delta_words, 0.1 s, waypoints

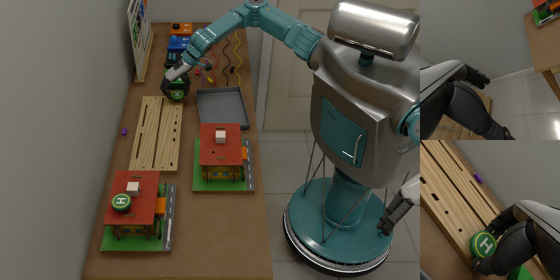R -129 924 1193, 0 100 0, -97 0 -25, 44, tips 15 17 124, 21 76 125, 4 76 125. L 395 688 482, 0 100 0, 87 0 49, 96, tips 15 12 123, 21 -106 124, 4 -106 125. Base. Camera 981, 0 70 71, 100 1 0

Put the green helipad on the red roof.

R right 3 up 45 near 8 cw 1 close 14t501516497i499488498m500494499 L right 0 B500500500
